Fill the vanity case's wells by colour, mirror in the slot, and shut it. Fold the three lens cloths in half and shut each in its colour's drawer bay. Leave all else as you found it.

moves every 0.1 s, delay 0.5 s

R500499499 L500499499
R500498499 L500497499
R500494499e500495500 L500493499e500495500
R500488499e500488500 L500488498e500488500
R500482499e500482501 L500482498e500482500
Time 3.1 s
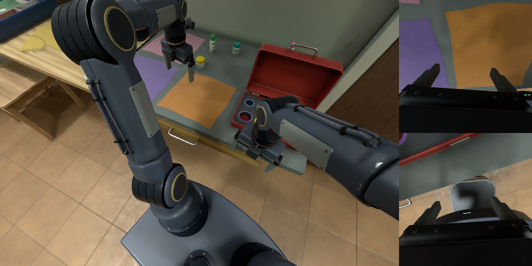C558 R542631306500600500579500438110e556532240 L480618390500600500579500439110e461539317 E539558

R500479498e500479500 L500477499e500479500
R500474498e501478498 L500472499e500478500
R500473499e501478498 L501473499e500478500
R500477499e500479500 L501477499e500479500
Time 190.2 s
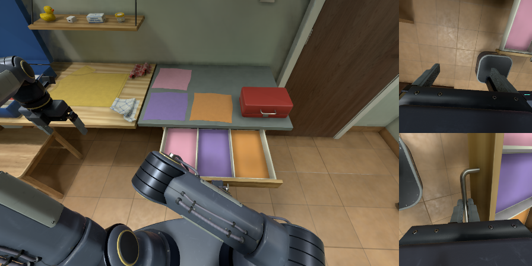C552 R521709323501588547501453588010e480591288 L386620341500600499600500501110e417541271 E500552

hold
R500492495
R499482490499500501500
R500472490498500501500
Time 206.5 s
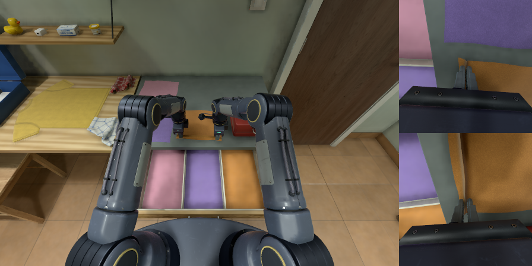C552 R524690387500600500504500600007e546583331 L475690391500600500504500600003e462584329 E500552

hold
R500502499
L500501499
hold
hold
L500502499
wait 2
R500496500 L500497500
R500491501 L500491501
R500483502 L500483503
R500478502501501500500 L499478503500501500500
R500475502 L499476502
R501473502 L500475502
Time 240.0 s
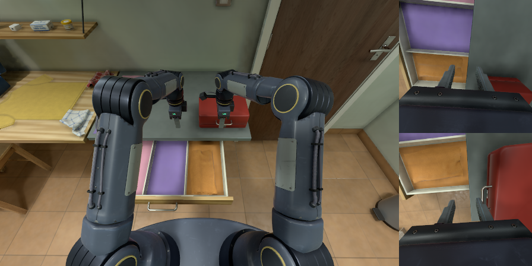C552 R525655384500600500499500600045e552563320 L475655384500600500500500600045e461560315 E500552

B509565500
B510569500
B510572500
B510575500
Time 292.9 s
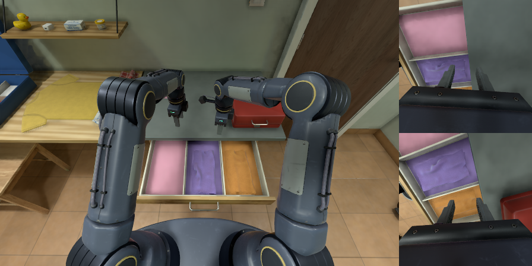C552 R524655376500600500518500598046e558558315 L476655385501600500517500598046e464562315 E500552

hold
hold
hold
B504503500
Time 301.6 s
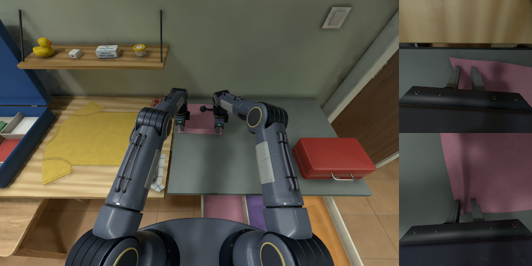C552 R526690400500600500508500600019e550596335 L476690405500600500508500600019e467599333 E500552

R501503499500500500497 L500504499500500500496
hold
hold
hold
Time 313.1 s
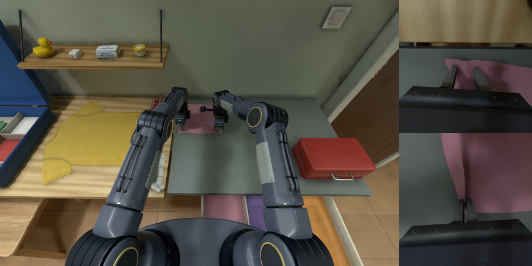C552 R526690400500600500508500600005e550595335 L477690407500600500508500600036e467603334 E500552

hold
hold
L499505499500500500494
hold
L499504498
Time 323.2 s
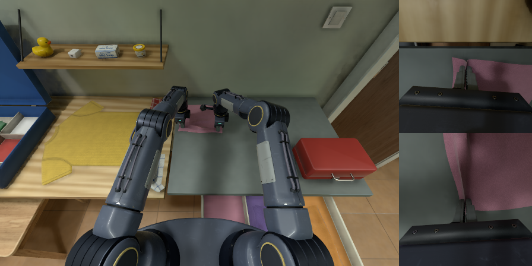C552 R526687400500600500509500600003e550593334 L477688406500600499508501600003e467600333 E500552

R500474497500501500500 L501473497500501500500
R500474497500502500500 L500473497500502500500
R500473495 L499472496
R501472494 L499473494500501500500
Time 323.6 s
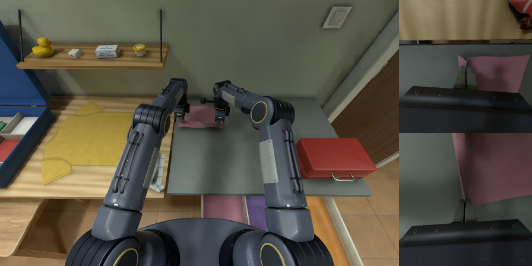C552 R526676400500600500510500599002e551587332 L477677406500600499509501600003e466594332 E500552

R501473492 L500473493
R500474492 L500473493
R500473492500501500500 L499473492
R500474491 L499474491500501500500
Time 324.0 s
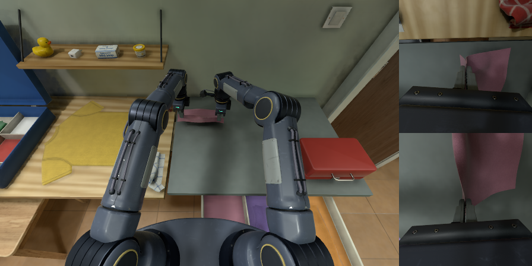C552 R525664400500600500512500599002e552580329 L477664406500600499512501599003e466586329 E500552

R501475491 L499475491
R501484494 L499484494
R500493497
L499500499
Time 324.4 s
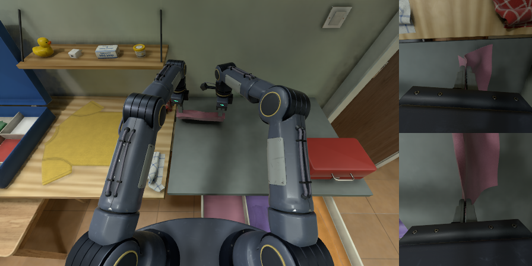C552 R526654398500600501512499599002e553575327 L477655404500600499512500599003e465581327 E500552

R500500499
hold
hold
hold
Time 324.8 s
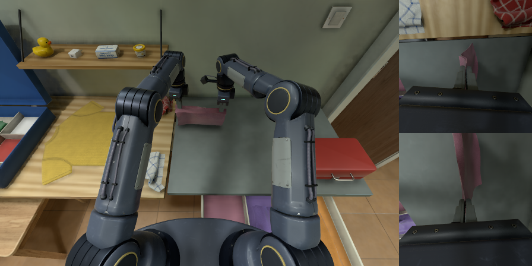C552 R526645395500600501513499599002e554569324 L477646401501600500513500599003e465574324 E500552

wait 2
R500491495500501500500 L499491496500501500500
R499483491500502500500 L499483494500502500500
R499478487500504500500 L499479493501503500500
R499481486500505500500 L500482493500504501500
R499486485500506500500 L500486494500506501500
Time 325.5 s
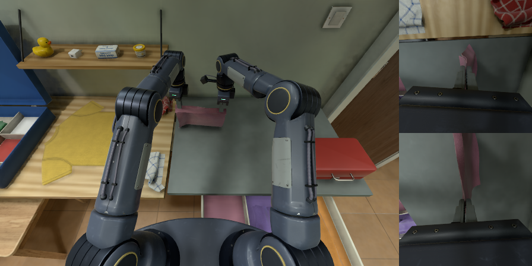C552 R526645395500600500513500599002e554569323 L476646401501600499513501599003e465574324 E500552

R497489484499506500500 L500489495500507500500
R496492482499508500500 L500492495500508500500
R496494480500509499500 L501494495500509500500
R496498479500510500500 L502497495500510500500
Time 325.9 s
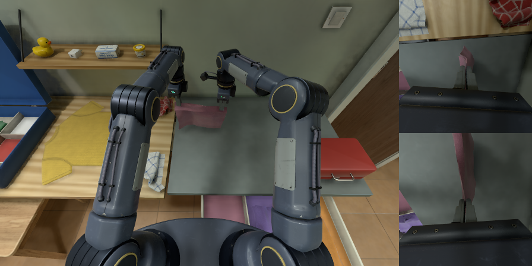C552 R525638391499600501518499598002e555563320 L476639399500600500517500599003e465570322 E500552

R495499478500511500500 L502498496500511500500
R495500478500511500500 L502499496500511500500
R494499478500511500500 L502500496500511500500
R494500479500511500500 L503499495501511500500
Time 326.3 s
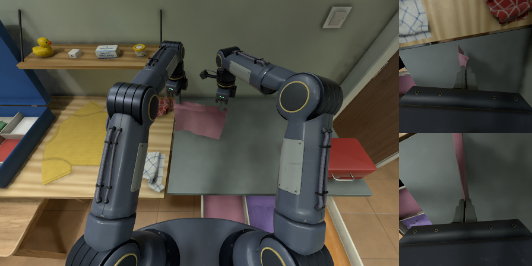C552 R524635385500600500527500596002e556559316 L477636398500600499526501596003e464568321 E500552

R494500479500511500500 L503499495500511500500
R494499480500511500500 L503499495500511500500
R493499480499511500500 L503501495500511500500
R493500480500511500500 L504501495500511500500
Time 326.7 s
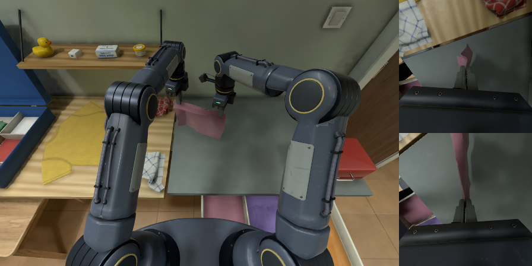C552 R523635377500600500541500591002e556553310 L477635396500600499540501592003e464567320 E500552

R492501480500511500500 L504500495500511500500
R493500481500511500500 L504500494500511499500
R492500481500511500500 L505500494500511499500
R492500481500511500500 L505500493500511500500
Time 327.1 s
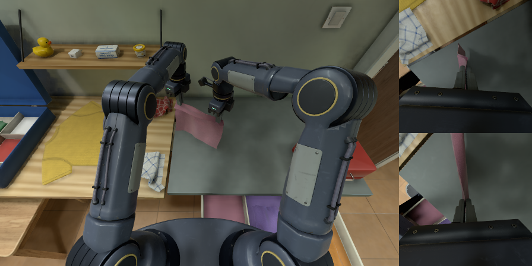C552 R520635368500600500555500583002e556549305 L479635395500600499555501584003e464566319 E500552

R490499481500511500500 L506500493500511500500
R490499481499511501500 L506499493500511500500
R491499481500511500500 L506499494500511500500
R491500481500511500500 L505500494500511500500
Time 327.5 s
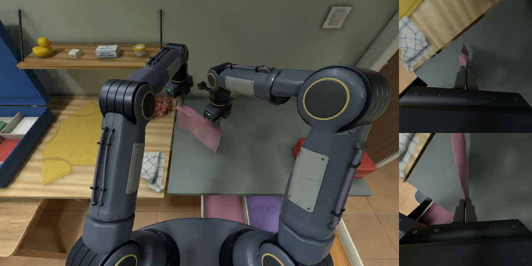C552 R517636361500600500568500574002e556546301 L480636393500600499567500574003e463564318 E500552

R490500481500511500500 L505500493500511500500
R490500482500511500500 L506500492501511500500
R491499482500511500500 L507500492500511500500
R491499483500511500500 L506499492500511500500
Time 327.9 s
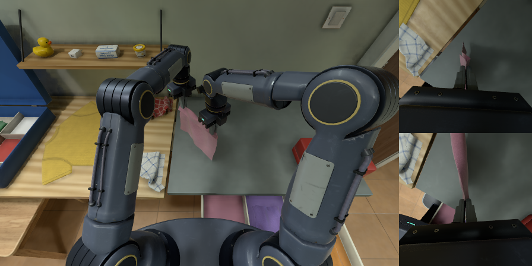C552 R513636353500600500578500562002e554543297 L483636391500600499578500563003e463563317 E500552

R490499483500511500500 L506499491500511500500
R490500483500511500500 L507499490500511500500
R490500483500511500500 L508500490500511500500
R490500485500511501500 L507500491500511500500
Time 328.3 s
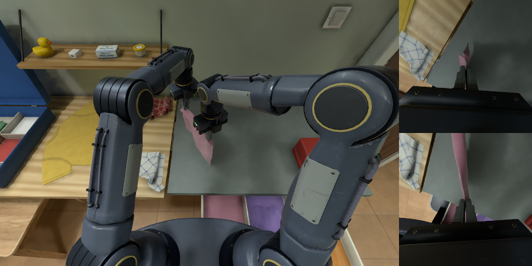C552 R509636346500600501587500549002e553541293 L485636389500600500587500550003e463561315 E500552

R489500485500511501500 L507499490500511500500
R489500485500511500500 L508499490500511500500
R489500485500511500500 L508499489500511500500
R489500486500511500500 L508500489500511500500
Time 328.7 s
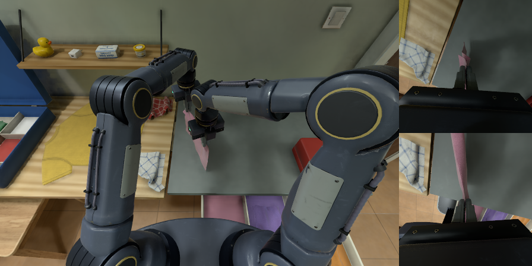C552 R505636340500600501594500535002e551539289 L488636385500600499593501536003e463559314 E500552

R489501487500510500500 L507499489500511500500
R490501489500509500500 L507499490500510500500
R493500491500508500500 L505499491500508500500
R495499493500506500500 L504500492500506500500
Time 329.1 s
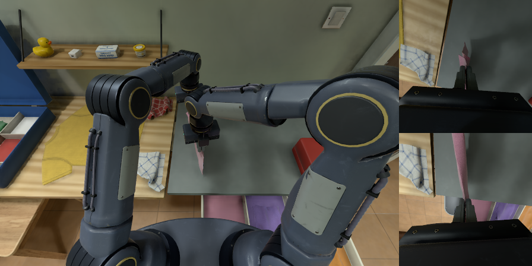C552 R501636334500600501598500519002e549538286 L491637382500600499598501520003e463557312 E500552

R496499494500504500500 L502500494500504500500
hold
hold
L501499499
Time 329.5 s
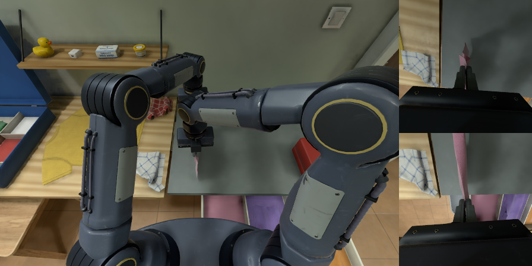C552 R496637329500600501600500504002e546537284 L495636378499600499600501504003e463555309 E500552

hold
hold
hold
hold
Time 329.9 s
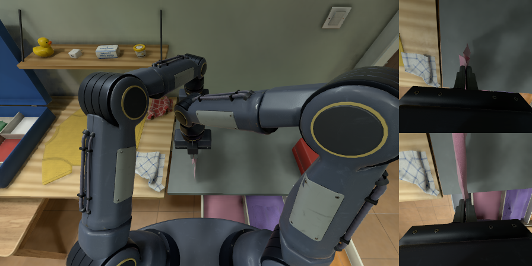C552 R495637328500600501600500501002e546536283 L495637376499600499600501501003e463554309 E500552

hold
hold
hold
hold
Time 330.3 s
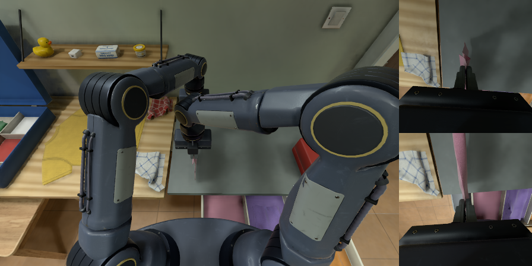C552 R495637328500600501600500501002e546536283 L495637376499600499600501501003e463554309 E500552

hold
hold
hold
hold
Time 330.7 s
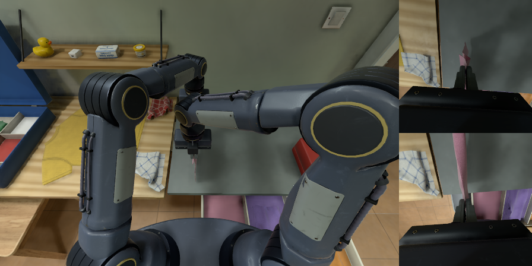C552 R495637328500600501600500501002e546536283 L495637376499600499600501501003e463554309 E500552

hold
B498500500
B492498500
B481495500
B469491499
L501498496 B458489499
B450486499
B442484499
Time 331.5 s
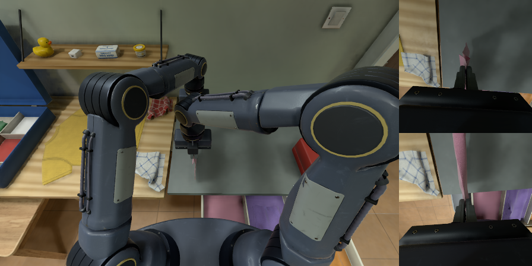C552 R495637328500600500600500501002e546536283 L495637376499600499600501501003e463554309 E500552

B436483499
B433483499
B432482499
B435482499
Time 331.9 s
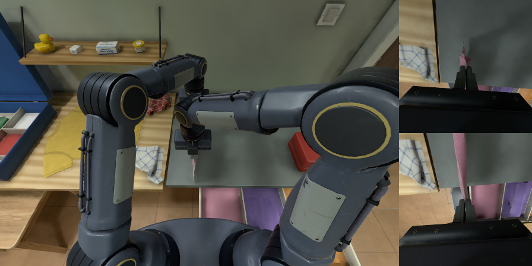C552 R495636327500600501600500501002e546536282 L495636376500600499600501501003e463554308 E500552

B438483499
B444485499
B452488499
B461490499
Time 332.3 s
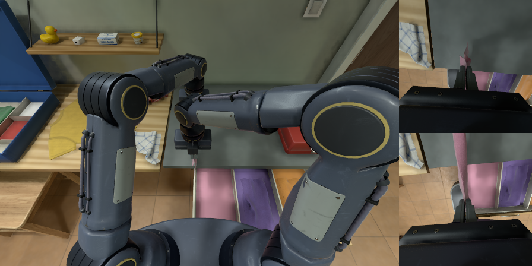C552 R495636327500600501600500501002e547536280 L495636376499600499600501501003e464554305 E500552

B472492499
B483495499
hold
hold
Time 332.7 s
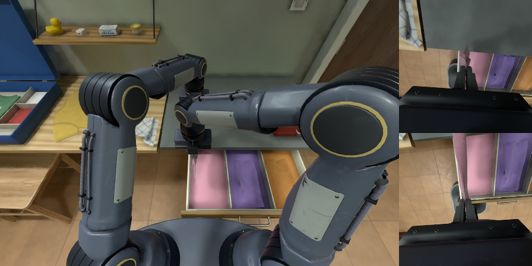C552 R495636328500600501600500501002e546537282 L495636377499600499600501501003e464554307 E500552

hold
hold
hold
hold
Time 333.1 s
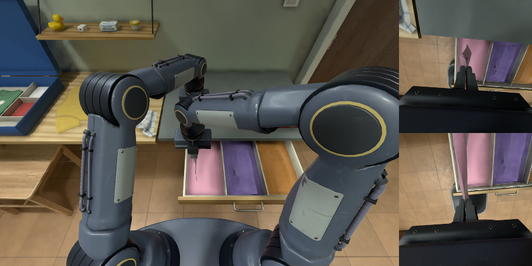C552 R495637328500600501600500501002e545537284 L495637377499600499600501501003e463554310 E500552

hold
hold
hold
hold
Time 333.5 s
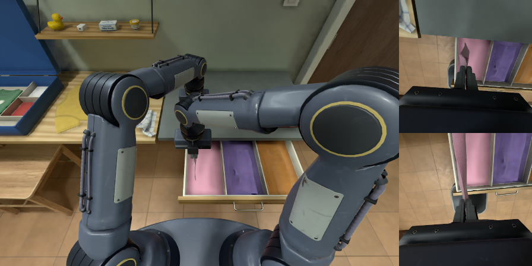C552 R495637328500600500600500501002e546536283 L495637376499600499600501501003e463554309 E500552

hold
hold
hold
hold
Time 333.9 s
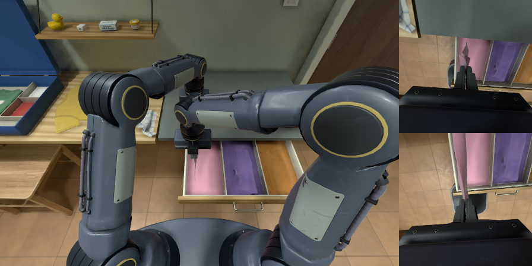C552 R495637328500600501600500501002e546536283 L495637376499600499600501501003e463554309 E500552

hold
hold
hold
hold
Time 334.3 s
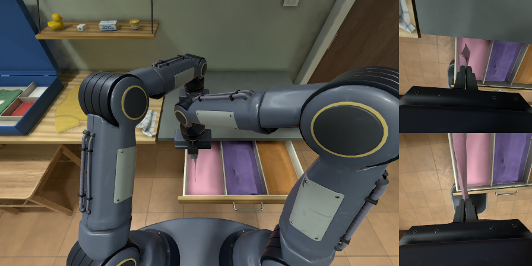C552 R495637328500600501600500501002e546536283 L495637376499600499600501501003e463554309 E500552

hold
hold
hold
hold
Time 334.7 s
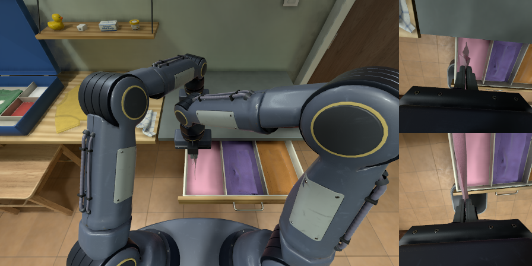C552 R495637328500600501600500501002e546536283 L495637376499600499600501501003e463554309 E500552

R499504499 L499503499
R498508499 L498508499
R497512499 L496512499
R496514499 L496515499
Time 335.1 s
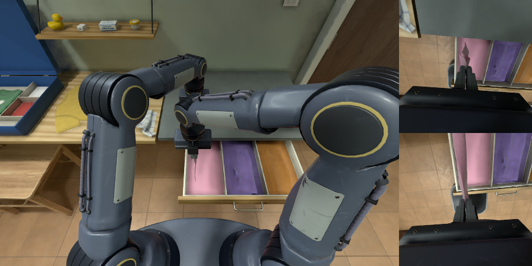C552 R495637328500600501600500501002e546536283 L495637376499600499600501501003e463554309 E500552

R496518499 L496517499
R496519499 L495519499
R496520499 L495520499
R495520499 L495520499
R496521498 L495521498500499500500
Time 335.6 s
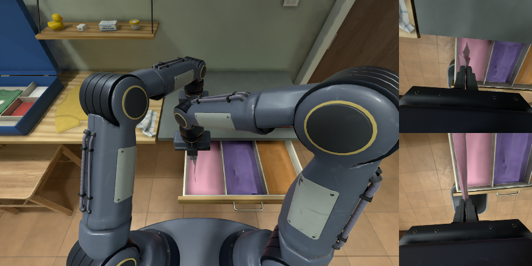C552 R495640328500600501600500501002e544537284 L495640376499600499600501501003e463555310 E500552

R496520499 L495521499
R497520499 L496520499
R498519500 L498519500
R501519499 L501519500
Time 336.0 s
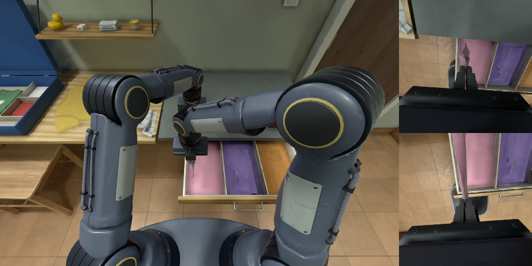C552 R493647328500600500600500501002e540539288 L493647376499600499600501501003e463556311 E500552

R504518499 L505519500
R509518498 L509518499501500500500
R511515499 L511516499
R514515499 L514515499
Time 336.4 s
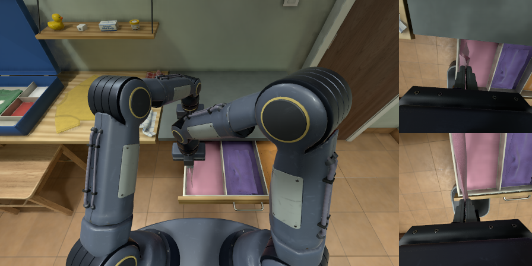C552 R491656328500600500600500501002e535542292 L491656376499600499600501502003e463559314 E500552

R514514499 L515514500
R516514499 L517514499
R516514499 L516513499
R516514499 L516513499
